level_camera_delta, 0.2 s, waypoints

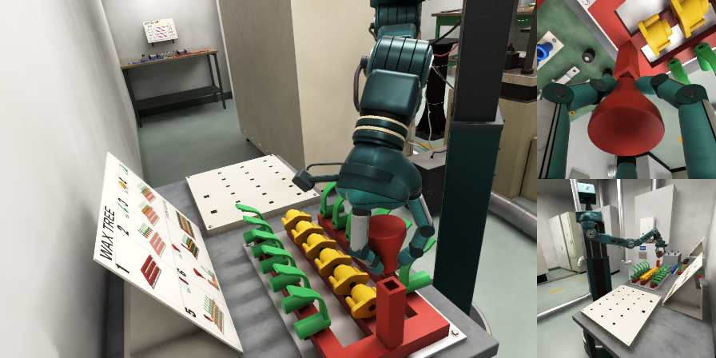R 116 321 382, 8 100 -5, 71 -3 71, 26, tips 0 -21 152, 17 10 152, -19 11 152. Base. Camera 1369, -6 44 90, 99 13 0

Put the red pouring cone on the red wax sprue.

R508510498505489507485t499514493i477492487m517490491 B500500500
